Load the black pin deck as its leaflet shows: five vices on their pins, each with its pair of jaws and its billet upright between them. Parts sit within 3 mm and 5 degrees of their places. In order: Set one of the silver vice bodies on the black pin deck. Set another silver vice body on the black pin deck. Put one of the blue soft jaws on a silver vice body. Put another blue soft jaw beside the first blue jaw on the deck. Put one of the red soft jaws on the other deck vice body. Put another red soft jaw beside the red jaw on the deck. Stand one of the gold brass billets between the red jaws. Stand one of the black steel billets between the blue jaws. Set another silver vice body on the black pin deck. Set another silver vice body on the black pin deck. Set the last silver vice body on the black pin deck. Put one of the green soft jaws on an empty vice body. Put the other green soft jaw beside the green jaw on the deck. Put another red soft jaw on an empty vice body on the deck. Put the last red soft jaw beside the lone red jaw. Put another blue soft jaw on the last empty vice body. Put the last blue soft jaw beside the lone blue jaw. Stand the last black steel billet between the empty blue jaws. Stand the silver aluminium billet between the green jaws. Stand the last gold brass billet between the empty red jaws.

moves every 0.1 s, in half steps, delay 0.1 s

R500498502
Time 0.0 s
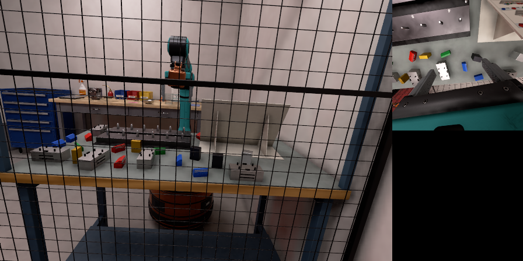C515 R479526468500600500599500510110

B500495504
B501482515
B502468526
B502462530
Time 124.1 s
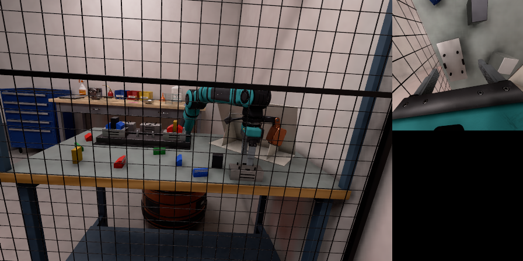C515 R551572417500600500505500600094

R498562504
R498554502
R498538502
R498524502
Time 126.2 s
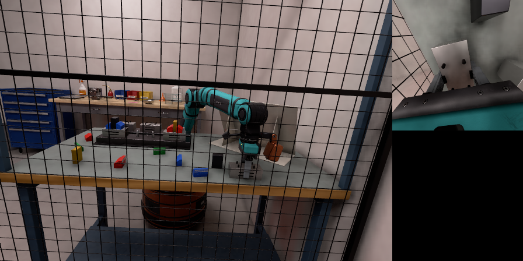C515 R551586417500600500505500600056

R492404508
R485380517
R475376527
R460382544
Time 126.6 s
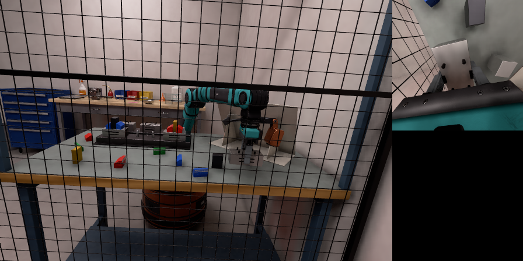C515 R549567419500600500505500600056

R444398558
R431422573
R421442585
R420458593500498500500
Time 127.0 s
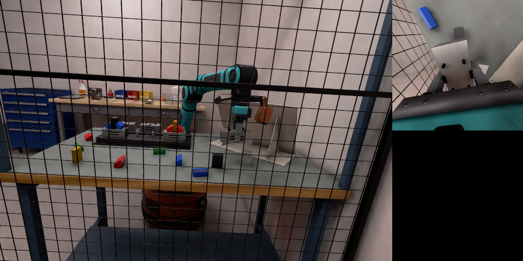C515 R538552432500600500505500600056

R420464597
R422466599
R421466599
R423468600
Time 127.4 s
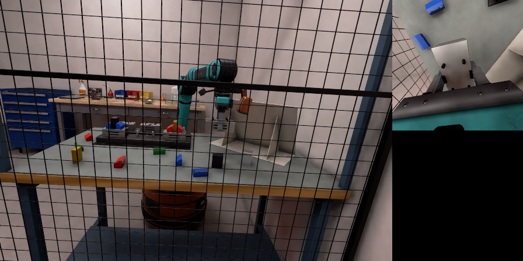C515 R525548447500600500504500600056

R425468602
R427470604
R431470604500498500500
R431470606
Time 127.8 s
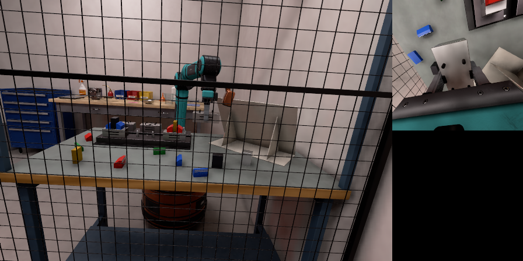C515 R512543466500600500503500600056

R433472606
R434472609
R436472611
R440470613
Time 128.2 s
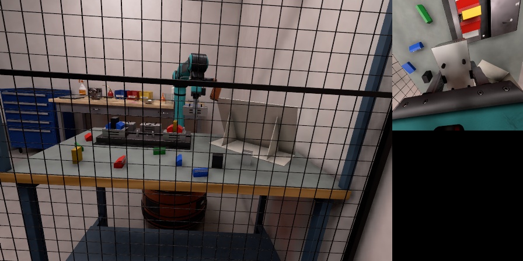C515 R498539488500600500503500600056

R440472613
R440472611500498500500
R438474611
R440482611
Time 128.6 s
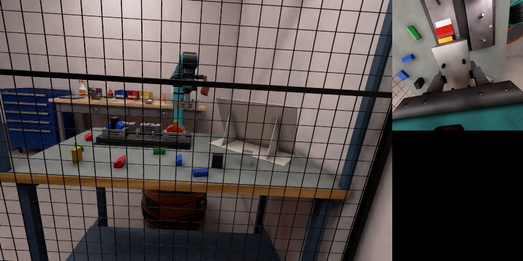C515 R487535509501600499502501600056

R443500609502500502500
R451534595
R461570579
R473596554500498500500
